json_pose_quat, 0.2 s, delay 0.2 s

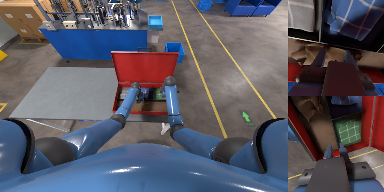R 552 -171 962, 17 0 -98, 98 -8 17, 25. L 550 42 840, -7 -10 -99, 4 -99 10, 59. Base. Head 0 58. Camera 99 0 1671, 53 0 -85, 0 -100 0
{"right": {"position": [0.552, -0.171, 0.962], "rotation": [0.059, 0.732, 0.676, 0.064], "gripper": 0.025}, "left": {"position": [0.550, 0.042, 0.840], "rotation": [0.049, 0.998, 0.016, -0.035], "gripper": 0.059}, "base": [0.000, 0.000, 0.000], "head": [-0.001, 1.013]}

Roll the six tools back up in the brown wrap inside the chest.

{"left": {"position": [0.556, 0.041, 0.832], "rotation": [0.019, 1.000, 0.015, 0.006]}}
